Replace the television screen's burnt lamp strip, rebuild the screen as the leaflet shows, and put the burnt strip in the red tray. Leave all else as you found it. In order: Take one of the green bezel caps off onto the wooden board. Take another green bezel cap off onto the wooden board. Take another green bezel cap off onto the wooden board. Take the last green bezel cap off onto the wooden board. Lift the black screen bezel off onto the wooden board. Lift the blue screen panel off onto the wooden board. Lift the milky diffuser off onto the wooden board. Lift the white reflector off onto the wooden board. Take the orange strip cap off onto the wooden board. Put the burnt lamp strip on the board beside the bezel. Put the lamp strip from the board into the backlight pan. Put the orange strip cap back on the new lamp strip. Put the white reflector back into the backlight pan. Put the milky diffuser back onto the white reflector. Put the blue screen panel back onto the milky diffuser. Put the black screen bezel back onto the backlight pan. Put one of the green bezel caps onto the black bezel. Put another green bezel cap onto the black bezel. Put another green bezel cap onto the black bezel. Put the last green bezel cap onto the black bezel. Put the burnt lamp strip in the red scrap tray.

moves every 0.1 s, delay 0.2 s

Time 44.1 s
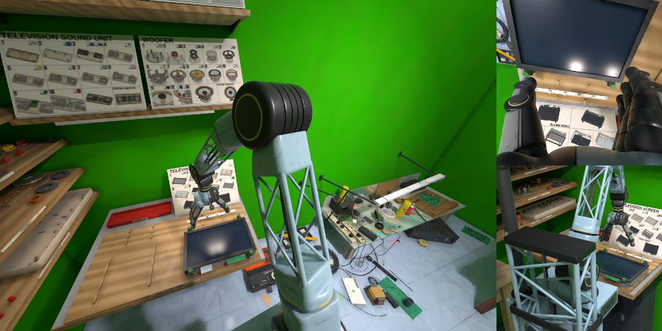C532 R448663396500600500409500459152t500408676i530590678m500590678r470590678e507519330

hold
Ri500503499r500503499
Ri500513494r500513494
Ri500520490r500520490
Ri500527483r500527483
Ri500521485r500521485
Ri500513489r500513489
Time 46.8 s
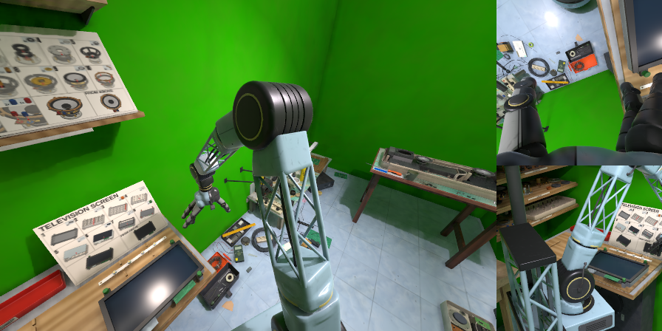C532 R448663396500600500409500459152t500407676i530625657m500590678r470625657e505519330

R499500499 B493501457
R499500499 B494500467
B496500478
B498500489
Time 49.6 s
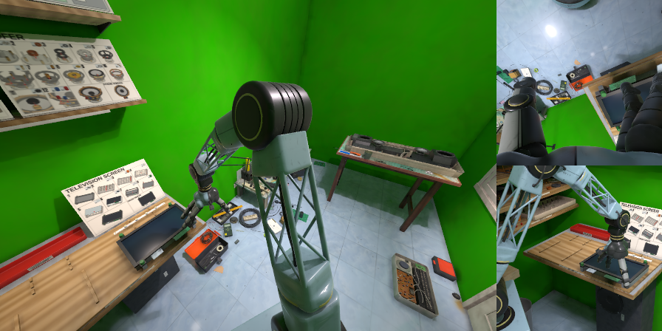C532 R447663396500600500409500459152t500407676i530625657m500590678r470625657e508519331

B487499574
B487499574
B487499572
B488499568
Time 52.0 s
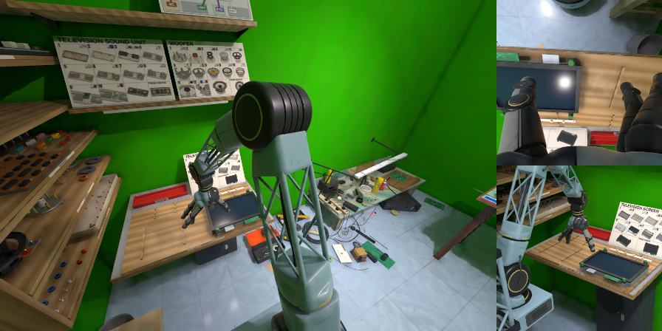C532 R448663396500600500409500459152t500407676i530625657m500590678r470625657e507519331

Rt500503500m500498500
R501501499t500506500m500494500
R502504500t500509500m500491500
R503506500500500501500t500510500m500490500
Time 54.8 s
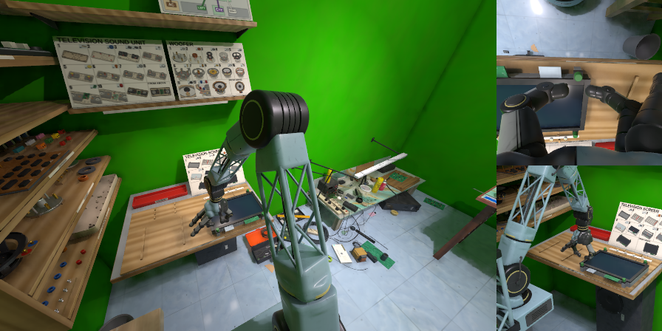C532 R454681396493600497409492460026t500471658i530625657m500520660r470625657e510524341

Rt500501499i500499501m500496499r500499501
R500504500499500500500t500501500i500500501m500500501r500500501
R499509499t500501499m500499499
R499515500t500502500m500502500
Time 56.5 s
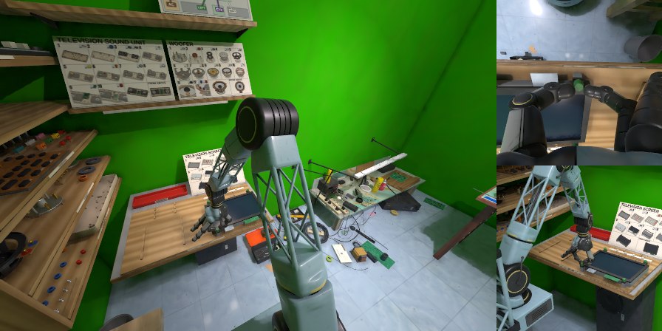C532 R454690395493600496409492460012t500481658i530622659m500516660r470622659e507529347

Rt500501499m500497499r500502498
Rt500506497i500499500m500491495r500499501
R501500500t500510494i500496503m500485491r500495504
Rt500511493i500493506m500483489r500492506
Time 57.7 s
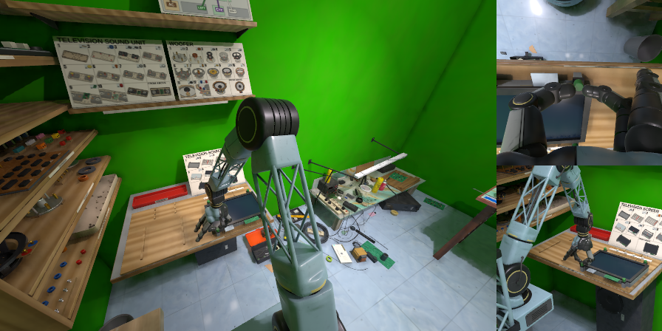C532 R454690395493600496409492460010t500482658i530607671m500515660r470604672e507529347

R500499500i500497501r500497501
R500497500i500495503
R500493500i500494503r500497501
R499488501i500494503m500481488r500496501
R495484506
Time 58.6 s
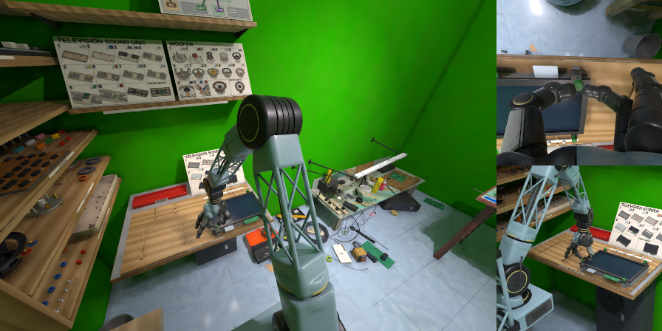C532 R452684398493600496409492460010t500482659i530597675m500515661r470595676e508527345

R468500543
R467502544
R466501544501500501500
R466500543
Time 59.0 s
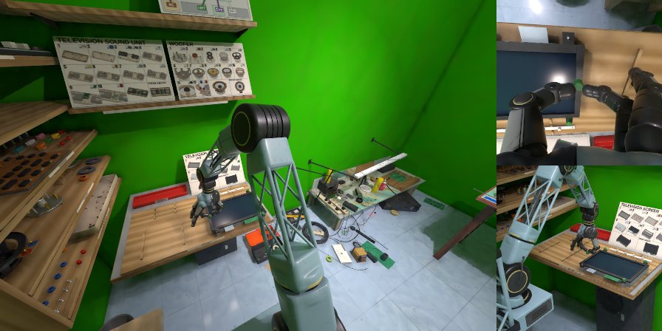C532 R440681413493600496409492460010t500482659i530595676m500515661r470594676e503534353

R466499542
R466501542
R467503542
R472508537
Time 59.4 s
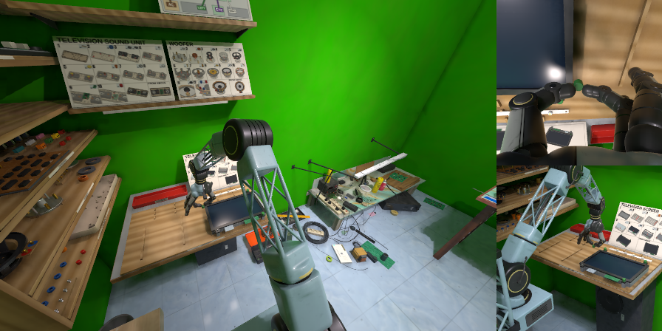C532 R424681434493600496409491460010t500482659i530594676m500515661r470594676e492550366

R477513529
R485520520
R491525514
R496528507
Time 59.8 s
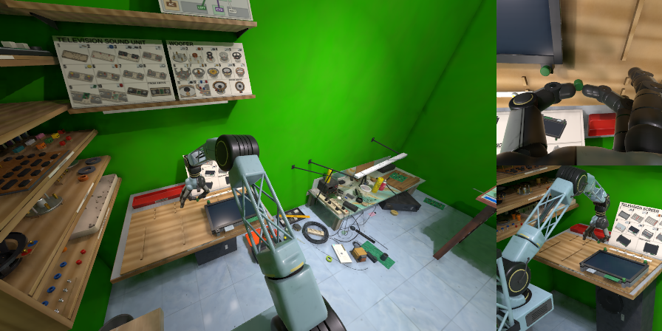C532 R413684447493600495409491460010t500482659i530594676m500515661r470594676e486562372

R499526503
R500521500
R500515499
R500508500
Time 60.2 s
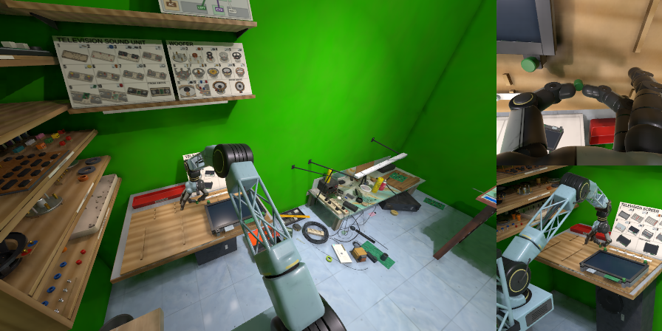C532 R411695451492600496409491460010t500482659i530594676m500515661r470594676e483571377

R500503500
hold
hold
Rt500506496m500490494
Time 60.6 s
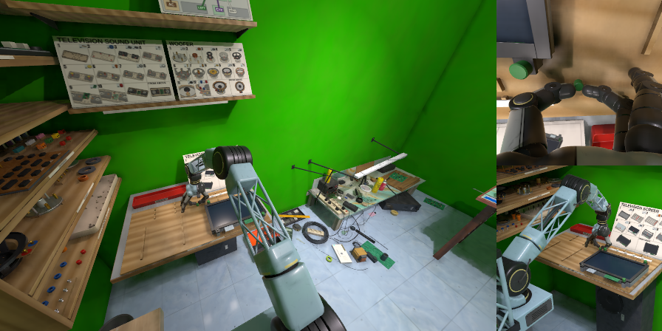C532 R410699451492600496409491460010t500482659i530594676m500515661r470594676e482573377

Rt500501500m500499500
Rt500499500m500501500
hold
Rt500498500m500502500
Rt500497500i500511494m500504500r500511494
Rt500496499i500520489m500505499r500519489
Ri500520488m500503499r500520488
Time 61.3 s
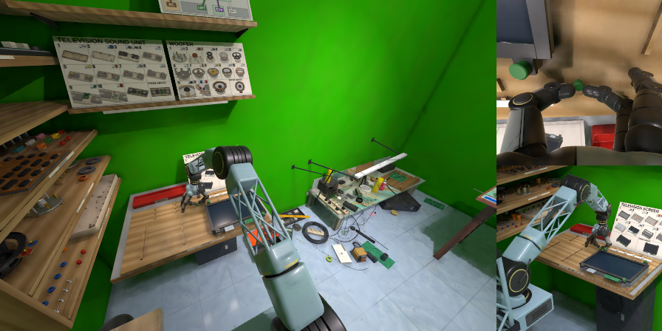C532 R410699451492600497409491460013t500481659i530595676m500516661r470595676e482573377

Ri500514490r500518488
Ri500511492r500512491
Rr500508494
R501498499i500506496
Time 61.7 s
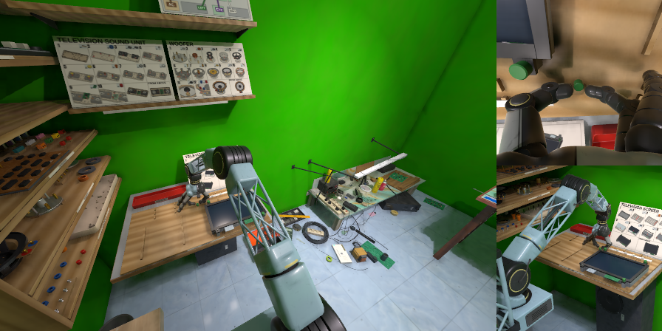C532 R410699451492600497409491460019t500477658i530615664m500520660r470616664e482573377

R501494499r500502498
R500488499i500501499
R502482499i500501499
R505475499
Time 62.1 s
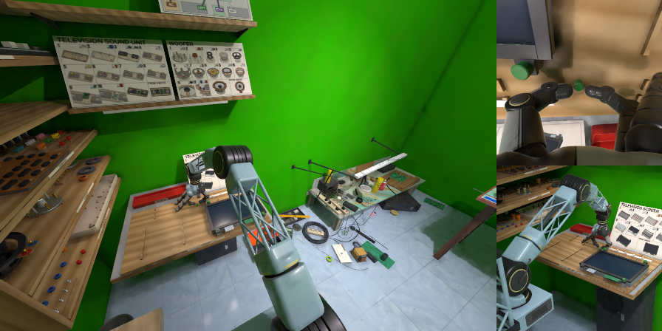C532 R411698451492600497409491460019t500477657i530623658m500520660r470624658e482571377

R513470497
R521468494e514472488
R530473491
R538482491
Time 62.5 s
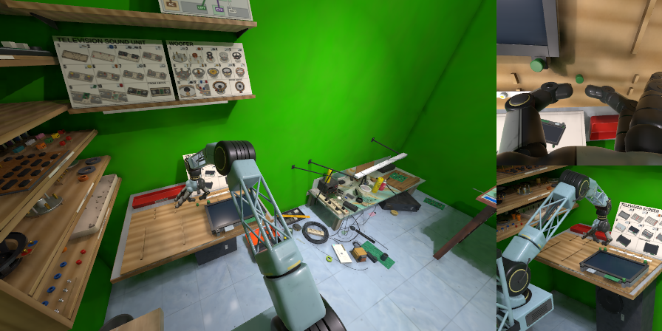C532 R415687450492600497409491460020t500477657i530623659m500520660r470624657e487562373

R545491490
R550496489
R552498487
R554499486
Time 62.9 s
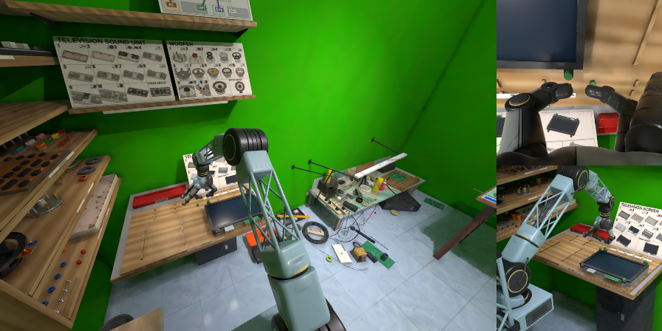C532 R429681446492600497409491460020t500477657i530623659m500520660r470624657e495553369

R554500486
R553500486
R552500486
R552500486
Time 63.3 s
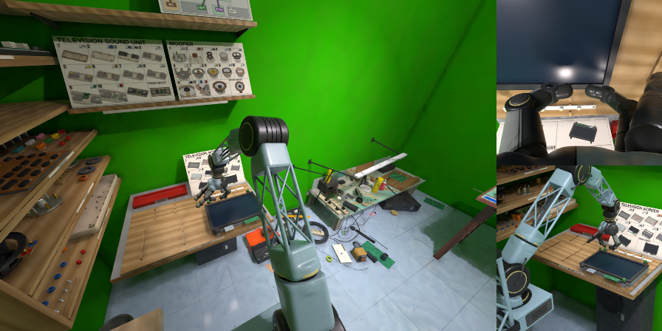C532 R454680440492600497409491460020t500477657i530623659m500520660r470624657e512541363

R552500486
R553500485
R553500485
R554500486
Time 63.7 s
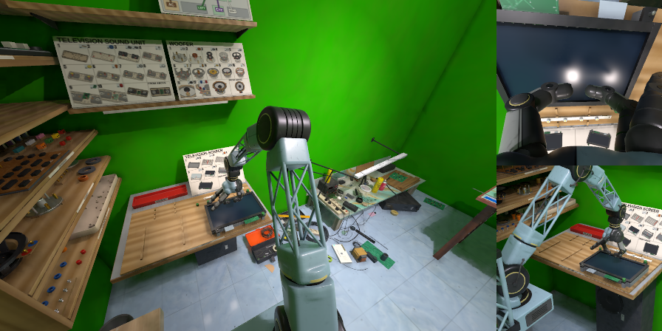C532 R473680435492600497409491460020t500477657i530623659m500520660r470624657e521536359

R555502487
R555502487
R551501488
R545499489
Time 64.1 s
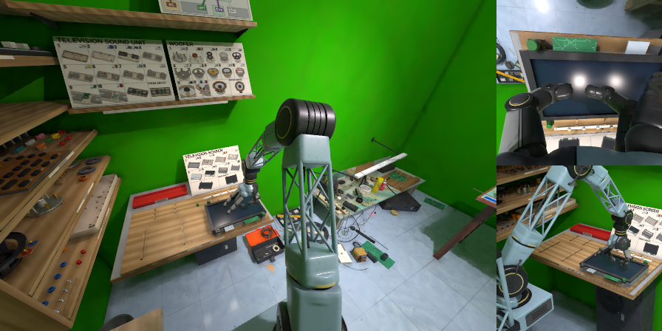C532 R496681429492600497409491460020t500477657i530623659m500520660r470624657e532531354

R534499491
R522500493
R511501497
R505501499
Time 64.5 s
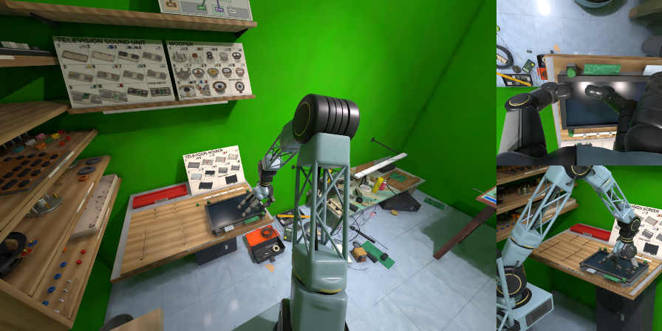C532 R516681424491600497409491460020t500477657i530623659m500520660r470624657e542528349

R501500500
hold
hold
hold
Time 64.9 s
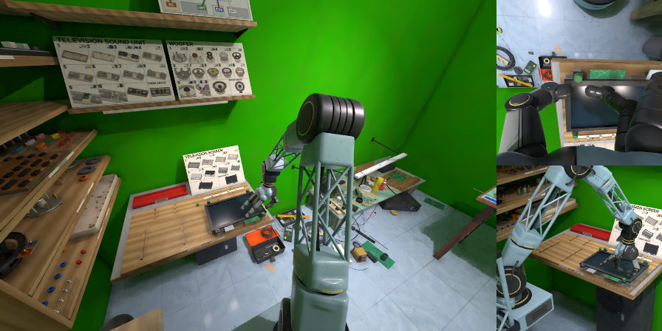C532 R518681424492600497409491460020t500477657i530623659m500520660r470624657e543528349

R500505500
R499510499
R499515499
R500516500
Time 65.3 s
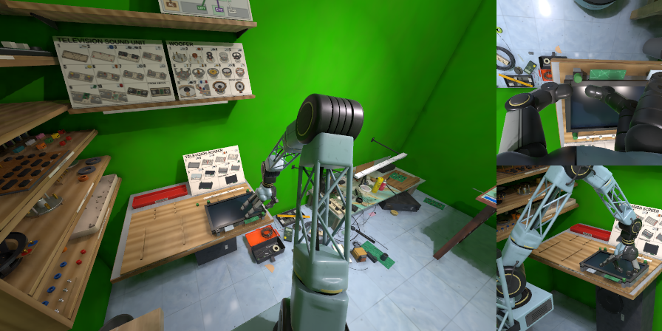C532 R518683423492600496409491460020t500477657i530623659m500520660r470624657e543529350

R500514499
R501510499
R500506499
R500504500
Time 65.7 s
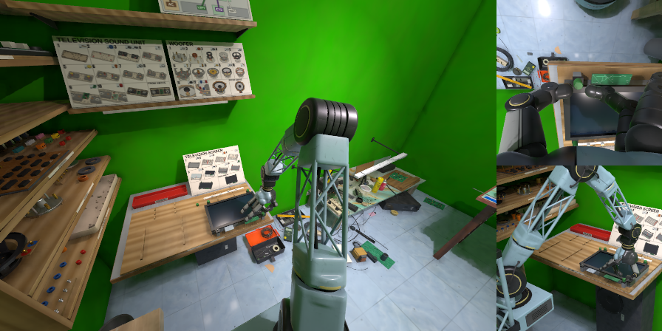C532 R518689423492600496409491460020t500477657i530623659m500520660r470624657e543531353

hold
R500501500
R500500500t500502500m500498500
Rt500505500m500495500
hold
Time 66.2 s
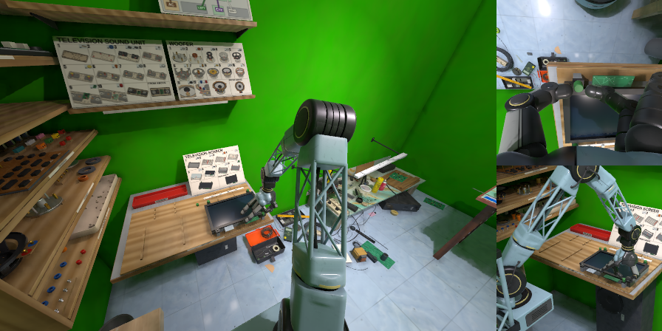C532 R518690423492600496409491460019t500477657i530623659m500520660r470624657e543532354

Rt500504500m500495500
Rt500503500m500495500
Rt500499500m500499500
Rt500503498i500499500m500493496r500497503
Rt500507495i500496503m500486491r500493506
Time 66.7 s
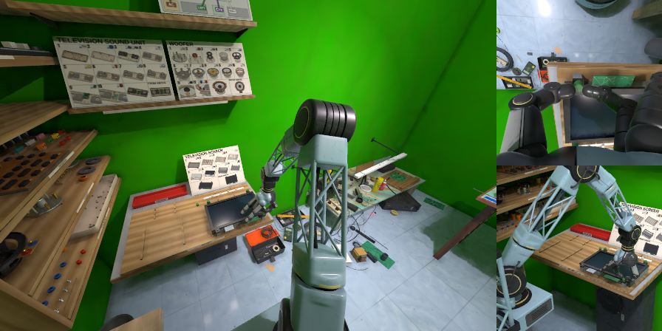C532 R518690423492600497409491460010t500481658i530623659m500515661r470624657e543532354

Rt500511494i500493506m500482488r500493506
Ri500494505r500492506
Rt500512494i500495504m500480488r500492506
Ri500495503r500492506
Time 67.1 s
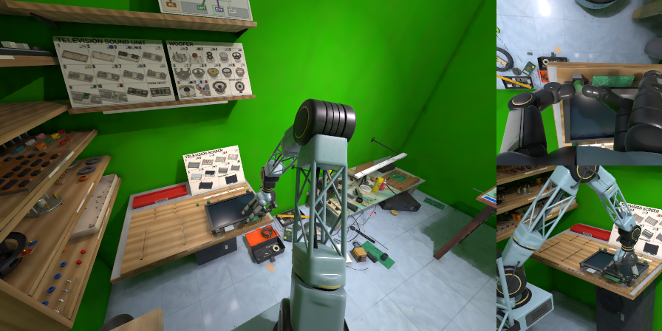C532 R518690423492600497409491460010t500481658i530614666m500515661r470617663e543532354

Ri500496503r500492505
Rr500492505
Ri500501499r500492505
Rr500492505
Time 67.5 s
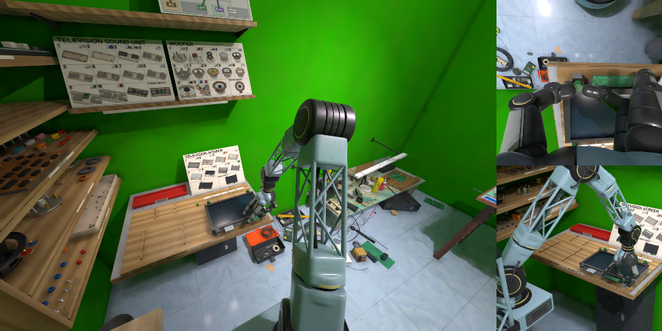C532 R518690423492600497409491460010t500482658i530607671m500515661r470608670e543532354

R500499500
R500497500
R500493500
R499488501
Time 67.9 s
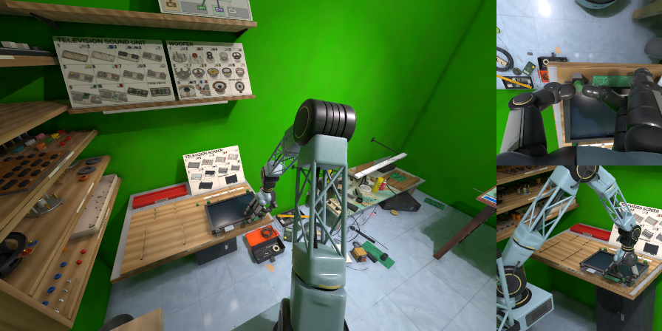C532 R518690423492600496409491460010t500482658i530603673m500515661r470599675e543532354

R494485502e493494493
R486485505
R473486509
R462489512
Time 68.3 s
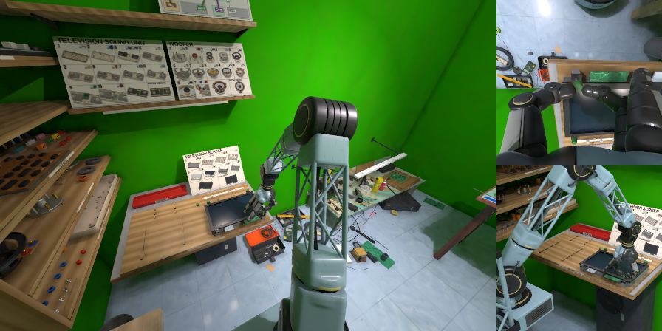C532 R515684424492600497409491460010t500482658i530603674m500515661r470599675e540529351

R454495514
R450500514
R448500514
R447499515
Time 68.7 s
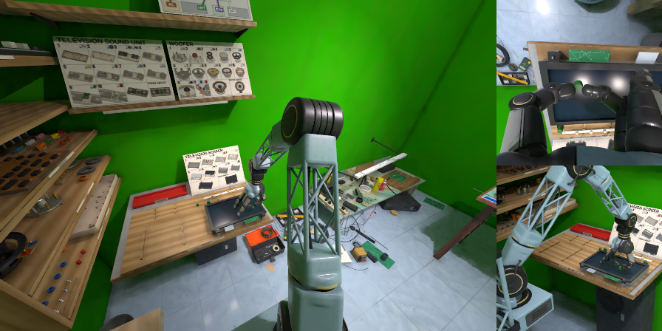C532 R497681430492600496409491460010t500482658i530603674m500515661r470599675e532531355

R447499516
R448500516
R449500516
R449500515
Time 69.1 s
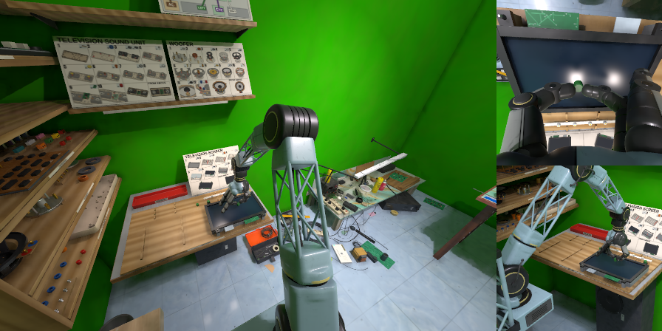C532 R478681435492600496409491460010t500482658i530603674m500515661r470599675e524535359

R448500516
R448501516
R448501517
R448500516
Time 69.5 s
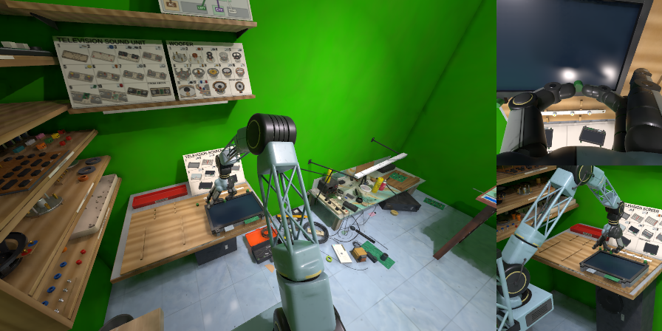C532 R456681442492600496409491460010t500482658i530603674m500515661r470599675e512543365

R448500516
R449500516
R450501516
R452503515
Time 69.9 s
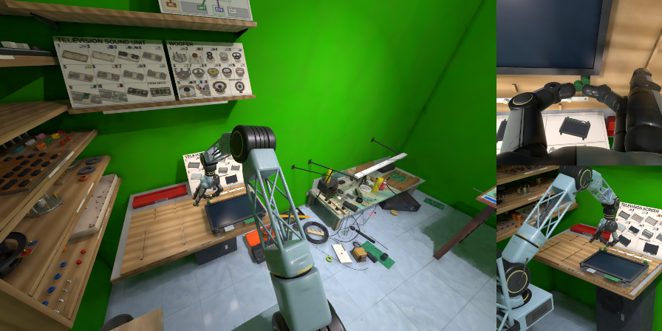C532 R431681450493600496409491460010t500482658i530603674m500515661r470599675e496555372

R457508512
R464514510
R475519507
R485523506
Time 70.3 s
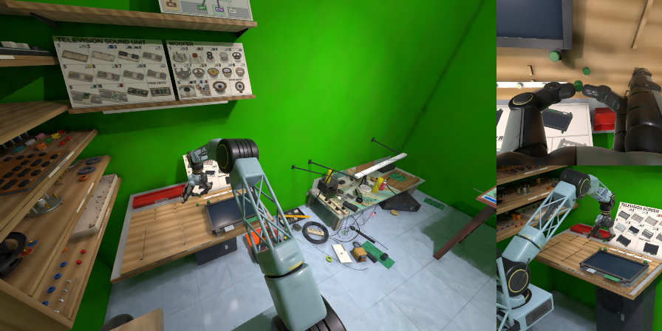C532 R414683454493600496409492460010t500482658i530603674m500515661r470599675e487565375

R493525503
R497525501
R499520500
R500514501
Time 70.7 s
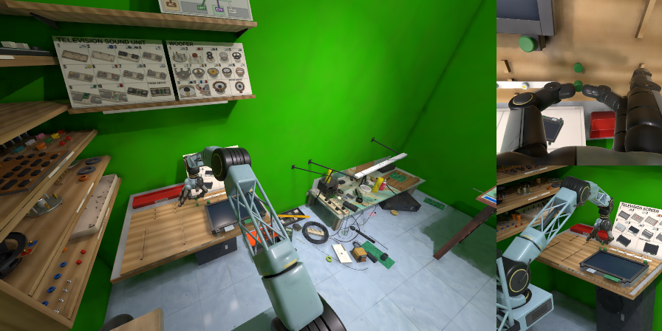C532 R408693456492600496409491460010t500482658i530603674m500515661r470599675e481575378

R500509501
R500505500
hold
hold
